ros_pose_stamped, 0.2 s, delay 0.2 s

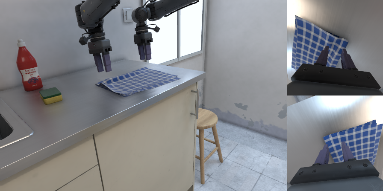R 462 -141 986, -12 2 -99, -98 17 12, 42. L 473 119 985, -12 0 -99, 99 9 -12, 42. Base. Camera -253 632 1203, 64 -66 -38, -74 -67 -7
right_pose: {position: {x: 0.4618, y: -0.1408, z: 0.9863}, orientation: {x: 0.642, y: -0.764, z: -0.044, w: 0.039}}
right_gripper: {position: 0.0416}
left_pose: {position: {x: 0.4731, y: 0.1190, z: 0.9850}, orientation: {x: -0.673, y: -0.737, z: 0.041, w: 0.045}}
left_gripper: {position: 0.0417}
base: {forward: 0.0000, left: 0.0000, turn_left: 0.000}

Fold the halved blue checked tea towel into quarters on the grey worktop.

right_pose: {position: {x: 0.4227, y: -0.1432, z: 1.0124}, orientation: {x: 0.538, y: -0.843, z: -0.005, w: 0.004}}
right_gripper: {position: 0.0461}
left_pose: {position: {x: 0.4381, y: 0.1078, z: 1.0074}, orientation: {x: -0.572, y: -0.820, z: 0.003, w: 0.007}}
base: {forward: 0.0000, left: -0.0001, turn_left: 0.000}
